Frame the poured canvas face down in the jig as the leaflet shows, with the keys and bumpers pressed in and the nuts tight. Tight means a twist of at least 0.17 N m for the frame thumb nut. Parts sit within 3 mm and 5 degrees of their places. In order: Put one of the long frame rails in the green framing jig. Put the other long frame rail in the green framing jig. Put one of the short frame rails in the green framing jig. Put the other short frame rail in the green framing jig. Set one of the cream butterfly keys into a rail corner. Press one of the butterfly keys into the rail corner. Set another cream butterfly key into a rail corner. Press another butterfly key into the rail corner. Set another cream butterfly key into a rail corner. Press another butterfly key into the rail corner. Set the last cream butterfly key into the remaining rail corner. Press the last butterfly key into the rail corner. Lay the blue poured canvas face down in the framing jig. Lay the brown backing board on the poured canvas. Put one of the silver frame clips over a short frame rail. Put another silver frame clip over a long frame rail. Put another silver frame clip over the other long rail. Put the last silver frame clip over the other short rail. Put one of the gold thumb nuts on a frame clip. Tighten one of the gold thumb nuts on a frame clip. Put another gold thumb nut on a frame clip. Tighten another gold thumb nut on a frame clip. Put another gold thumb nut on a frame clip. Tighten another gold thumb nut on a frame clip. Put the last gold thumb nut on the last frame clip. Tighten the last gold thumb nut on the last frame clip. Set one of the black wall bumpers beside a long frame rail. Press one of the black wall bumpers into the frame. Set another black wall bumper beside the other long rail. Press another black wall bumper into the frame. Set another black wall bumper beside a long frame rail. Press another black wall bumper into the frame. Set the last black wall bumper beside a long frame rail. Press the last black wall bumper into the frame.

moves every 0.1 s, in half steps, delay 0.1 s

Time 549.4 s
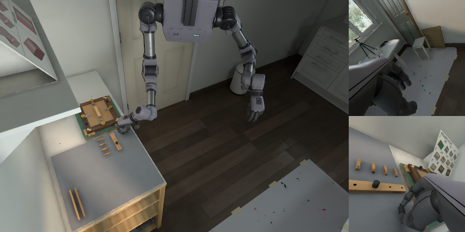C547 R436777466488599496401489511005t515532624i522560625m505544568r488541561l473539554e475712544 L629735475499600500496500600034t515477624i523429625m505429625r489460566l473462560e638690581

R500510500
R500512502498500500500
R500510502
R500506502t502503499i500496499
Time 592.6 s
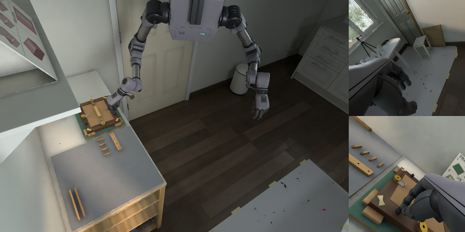C547 R416768501490599495416488447000t513545624i521551625m505544570r489540562l473538556e447701596 L638735480499600500497500600034t515477624i523429625m505429625r489460566l473462560e647690586

R502512504m500500497r500501497l500501498
R502510504m500500497r500501497l500501498
R502502504m500500497l500501498
R502492504t504514494i499486493r500501499
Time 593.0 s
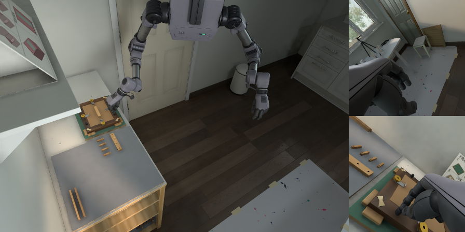C547 R416768501489599494416488447000t512545624i521551625m505544566r488541558l473539553e447701596 L638735480499600500497500600034t515477624i523429625m505429625r489460566l473462560e647690586

R500482502t503507497i499492496m500500501r500500502l500500501
R498476500t503494500i501504499m500500506r500499505l500499505
R498482500t503485501i501512501r500500507l500499507
Rt502486501i501512501m500500506r500499506
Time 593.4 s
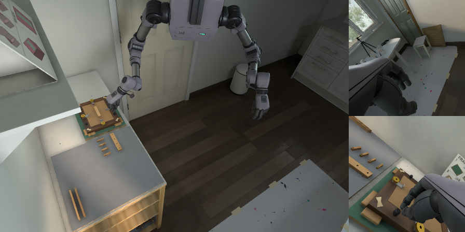C547 R416764501490599495416489447000t513543624i521552625m505544566r488541559l473538554e445700597 L638735480499600500497500600034t515477624i523429625m505429625r489460566l473462560e647690586

Ri501508501m500500505r500499504
Rm500500504
R500498500t500499500i500499500r500500501
R502490502t500497500i500503500
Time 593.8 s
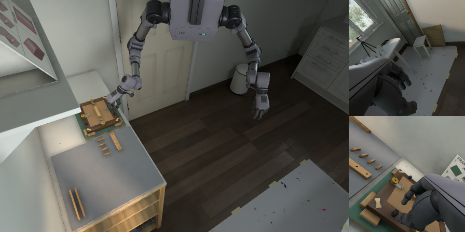C547 R416763501490599495416489447009t515530625i522563626m505544574r489540565l473538559e444699597 L638735480499600500497500600034t515477624i523429625m505429625r489460566l473462560e647690586

R504476504t500493500i501506500
R517462510t500491500i501510500
R532450519t500492500
R551448531
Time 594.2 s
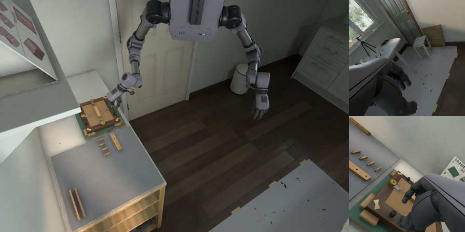C547 R418758502490599495416489447018t515524625i522569626m505544574r489540566l473538559e443698599 L638735480499600500497500600034t515477624i523429625m505429625r489460566l473462560e647690586

R562450538t500498500
R566454542
R562458540
R547464531
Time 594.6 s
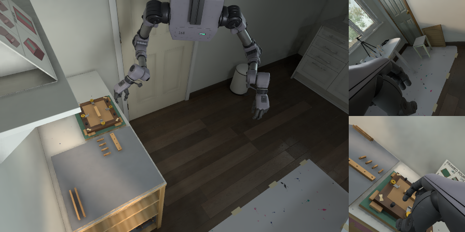C547 R430747510490599495416489447024t515519625i523573626m505544574r489540566l473538559e454698607 L638735480499600500497500600034t515477624i523429625m505429625r489460566l473462560e647690586

R528476519
R511490509
R504498504
hold
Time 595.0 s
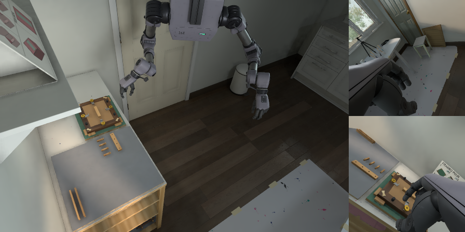C547 R437742515490599495416489447024t515519625i523573626m505544574r489540566l473538559e466698612 L638735480499600500497500600034t515477624i523429625m505429625r489460566l473462560e647690586

hold
hold
hold
hold
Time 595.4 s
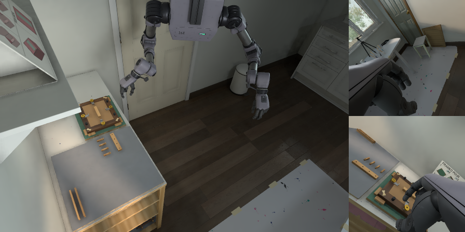C547 R438742515490599495416489447024t515519625i523573626m505544574r489540566l473538559e466698612 L638735480499600500497500600034t515477624i523429625m505429625r489460566l473462560e647690586

hold
hold
hold
hold
